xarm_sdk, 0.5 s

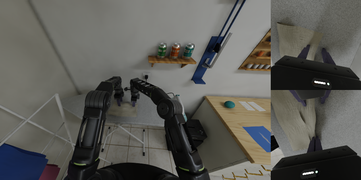R 616 65 898, 0 6 -100, 100 -1 0, 2. L 640 200 893, 0 0 -100, 99 -11 0, 51. Camera 58 7 1560, 76 6 -65, 8 -100 0
right.set_servo_cartesian([615.8, 65.1, 898.5, 179.9, -3.4, 89.3])
right.set_gripper_position(14)
left.set_servo_cartesian([639.7, 200.1, 892.6, -179.8, 0.3, 83.7])
left.set_gripper_position(391)

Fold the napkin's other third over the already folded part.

right.set_servo_cartesian([592.4, 58.9, 922.3, 176.7, -3.1, 97.3])
right.set_gripper_position(0)
left.set_servo_cartesian([639.8, 202.4, 891.7, -181.3, -0.2, 83.8])
